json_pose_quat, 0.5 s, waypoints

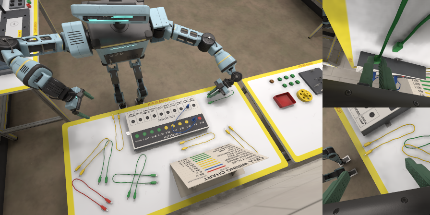R 473 -271 214, 15 45 -88, 95 -31 0, 110. L 515 507 51, 8 -76 -64, 99 10 0, 12. Base. Camera 988 -89 1056, -42 20 -88, 32 95 7
{"right": {"position": [0.473, -0.271, 0.214], "rotation": [0.142, -0.786, -0.569, -0.196], "gripper": 0.110}, "left": {"position": [0.515, 0.507, 0.051], "rotation": [0.314, 0.607, 0.673, -0.281], "gripper": 0.012}, "base": [0.000, 0.000, 0.000]}

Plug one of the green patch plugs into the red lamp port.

{"left": {"position": [0.507, 0.483, 0.096], "rotation": [0.300, 0.700, 0.612, -0.214], "gripper": 0.000}}
